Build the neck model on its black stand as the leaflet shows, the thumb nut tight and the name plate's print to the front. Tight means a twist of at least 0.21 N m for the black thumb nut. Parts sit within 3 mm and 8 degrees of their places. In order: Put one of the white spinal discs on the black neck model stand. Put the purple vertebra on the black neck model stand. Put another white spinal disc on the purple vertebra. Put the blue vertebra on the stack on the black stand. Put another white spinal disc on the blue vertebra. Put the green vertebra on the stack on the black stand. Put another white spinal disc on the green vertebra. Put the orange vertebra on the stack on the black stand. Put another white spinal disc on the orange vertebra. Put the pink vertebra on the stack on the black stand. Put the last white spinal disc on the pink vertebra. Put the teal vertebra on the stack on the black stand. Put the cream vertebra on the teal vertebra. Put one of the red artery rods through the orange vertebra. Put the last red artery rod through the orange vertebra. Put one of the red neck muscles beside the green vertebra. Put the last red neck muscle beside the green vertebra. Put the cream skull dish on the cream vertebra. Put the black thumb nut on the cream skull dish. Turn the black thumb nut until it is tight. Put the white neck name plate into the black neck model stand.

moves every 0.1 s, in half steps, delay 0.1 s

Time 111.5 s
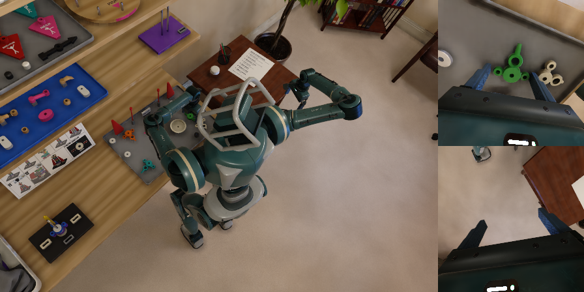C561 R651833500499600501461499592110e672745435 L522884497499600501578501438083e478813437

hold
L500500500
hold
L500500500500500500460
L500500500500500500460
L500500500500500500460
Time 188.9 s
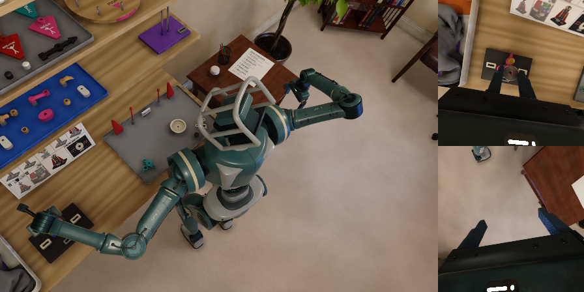C561 R651833500499600501461499592110e672744435 L384830336469592526566502575030e472797306

L500510500
L500512500
L500512500
L500512500
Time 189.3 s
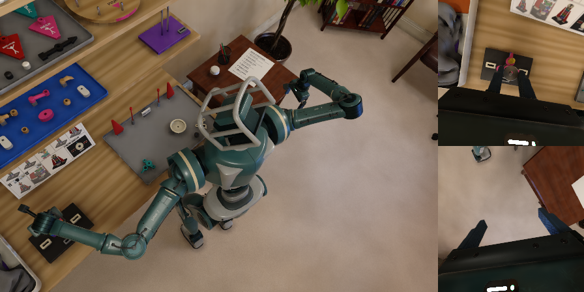C561 R651833500499600501461499592110e672744435 L384833336469592526566502575030e472798305

L500512500
L500512500
L500510500
hold
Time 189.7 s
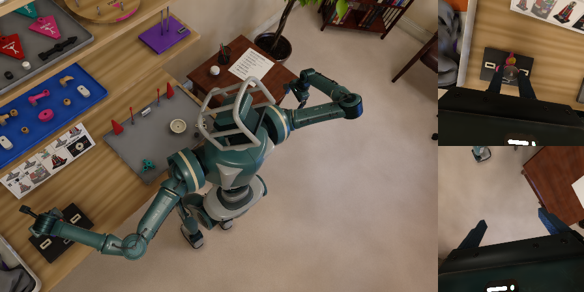C561 R651833500499600501461499592110e673744435 L384835336469592526566502575030e473798305

hold
L500502500500498500506
L500514500
L500528500
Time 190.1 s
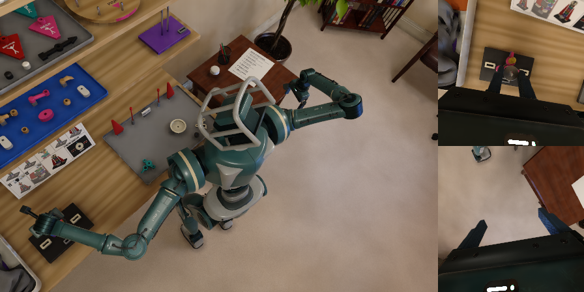C561 R651833500499600501461499592110e672744435 L384836336469592525566502575031e473798305

L499540498e503516501
L499546498
L500542500
L500534500
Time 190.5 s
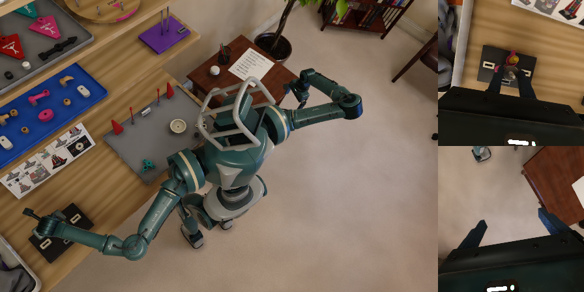C561 R651834500499600501461499592110e672744435 L384843336469592525566502575031e474801305

L500520500
L500508500
hold
hold
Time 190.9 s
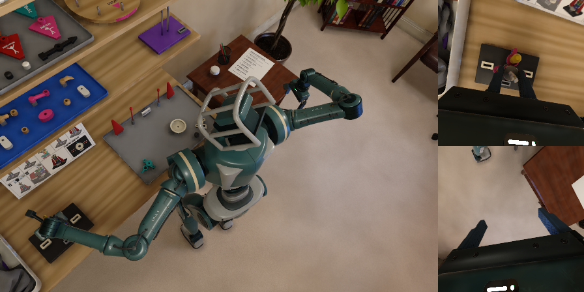C561 R651833500499600501461499592110e672744435 L384848336468591525566502575031e474801305

L500502500500500500514
L500502500500500500512
hold
hold
L508492493
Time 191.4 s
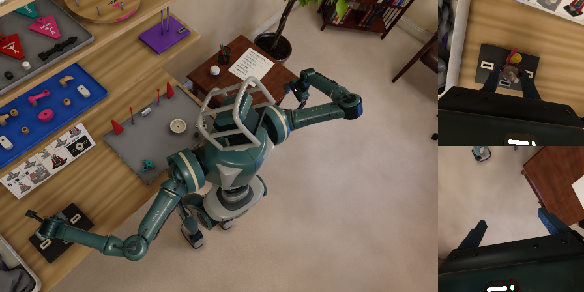C561 R651833500499600501461499592110e672744435 L384848336468591526566502575043e474801305

L525482480
L549470488499500498500e540500481
L577464516496500495500e554502478
L594466550493498492505e552496478
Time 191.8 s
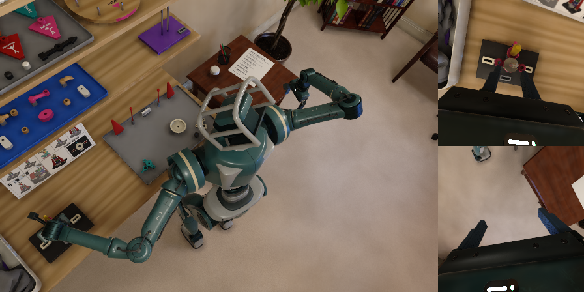C561 R651833500499600501461499592110e672744435 L389845333469592525566502575043e479801303

L596478575491490488500e539488483
L595496588490476485506e518486491
L589514595491462482500e497482497
L588530597490450480506e471484507
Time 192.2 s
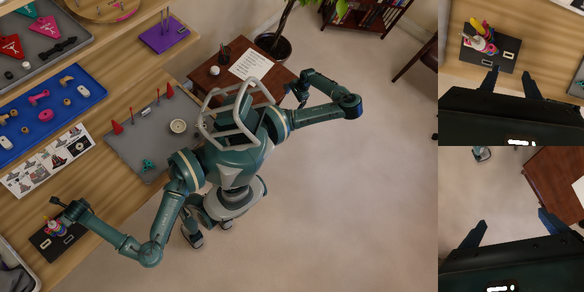C561 R651833500499600501461499592110e672744435 L411840350474596515556502583049e487799299

L587538600492442478500e447488518
L585542601493438477506e428490529
L582542599496436478500e418488537
L582542599499436481506e413486548
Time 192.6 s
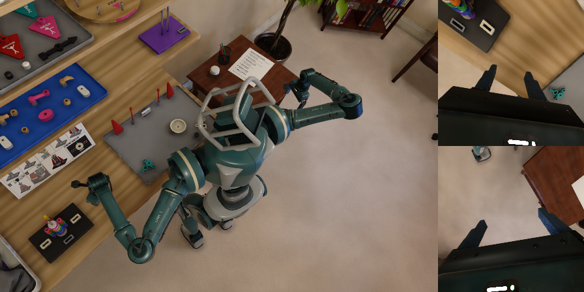C561 R651833500499600501461499592110e672744435 L429849371486599501517502598061e473796305

L580542600503436484500e412484556
L580542600503434486506e408478569
L578542601503434490500e401466589
L579540603504436494506e398456611
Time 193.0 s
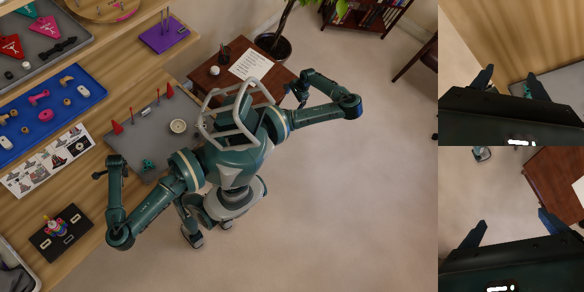C561 R651833500499600501461499592110e672744435 L445858391497600497470502596073e453791320

L582540604503436497500e403460635
L564530580503450497500e433480617
Re501504497 L533516541503474497500e474502555
Le498510507
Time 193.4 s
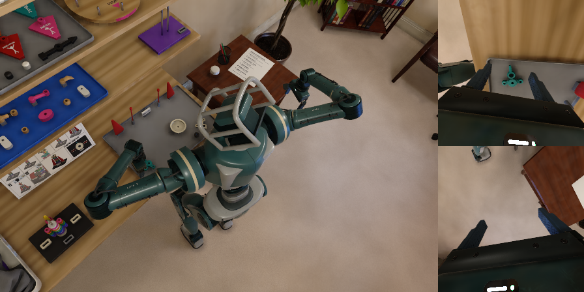C561 R651834500499600501461499592110e672745435 L459865409500600498436502577079e439786342

hold
Re502502499 Le504512494
L499498503500500500500
L499500498e505510496
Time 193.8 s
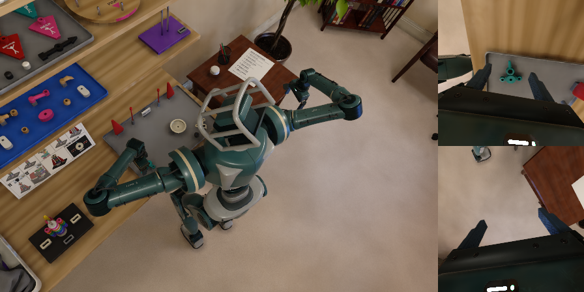C561 R651833500499600501461499592110e673745435 L460865409501600499435502576079e439788341

Re499494503 Le502512495
hold
hold
Le505510496
